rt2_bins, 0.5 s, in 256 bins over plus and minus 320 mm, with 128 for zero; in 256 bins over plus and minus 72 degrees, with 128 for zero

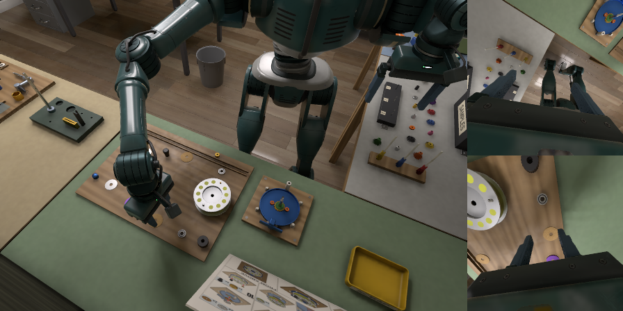R 579 -295 64, 0 0 -100, 97 -26 0, 50. L 279 221 276, 0 0 -100, 0 -100 0, 110. Base. Camera 802 -73 681, -58 -10 -81, -19 98 2

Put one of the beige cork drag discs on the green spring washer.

0 130 122 124 128 128 128 139 128 128 128 128 128 128 0 128 128 128
